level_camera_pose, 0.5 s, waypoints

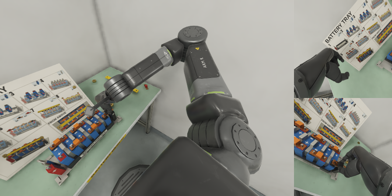R -179 412 282, -2 100 0, -83 -2 56, 5, tips 16 32 124, 16 59 126, 6 45 63, -10 42 56, -22 42 51. L -513 317 12, 1 100 0, 64 0 -77, 24, tips 15 -19 124, 15 -74 125, 6 -43 74, -10 -40 66, -21 -39 59. Base. Head -42 45. Camera 530, 3 74 67, 100 -5 0
R455603321498600500417498556005t500500500i500500500m500500500r500500500l500500500 L372579253501600500564500423024t500500500i500500500m500500500r500500500l500500500 B500500500 E500500

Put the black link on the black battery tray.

R455605321498600500417498556000t502518494i503484494m500499501 L372579253501600500564499423024t500499500r500500499 E501500
